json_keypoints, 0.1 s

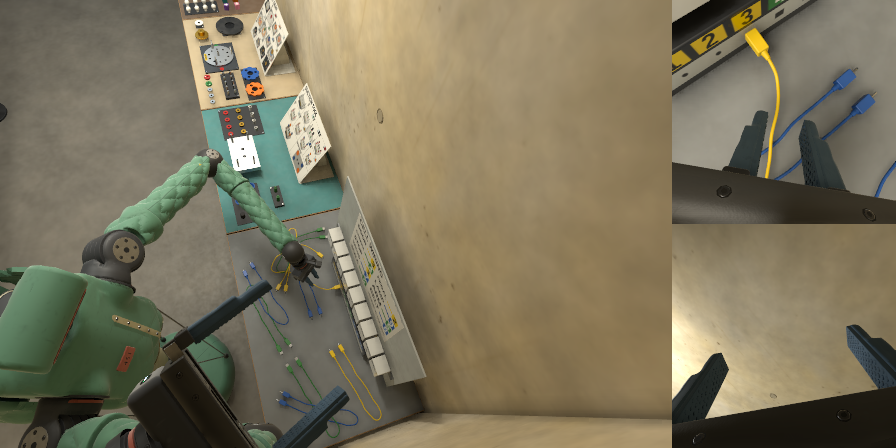R 634 -122 2121, 77 64 0, 59 -72 -36, 110. L 694 328 941, 43 -26 -86, -53 -85 -1, 31. Base. Camera 636 -172 2463, 9 45 -89, 100 -1 10
{"right": {"points": [542.0, -198.4, 2121.0, 595.9, -75.2, 2144.5, 673.1, -168.5, 2097.4]}, "left": {"points": [642.4, 359.3, 1044.7, 681.1, 306.4, 941.1, 707.8, 349.4, 941.4]}, "base": [0.0, 0.0, 0.000]}

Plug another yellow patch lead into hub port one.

{"right": {"points": [541.8, -198.3, 2121.1, 595.6, -75.1, 2144.6, 672.9, -168.5, 2097.5]}, "left": {"points": [628.7, 380.8, 1046.0, 650.7, 318.9, 942.5, 688.5, 352.6, 942.8]}, "base": [-0.1, 0.0, 0.000]}
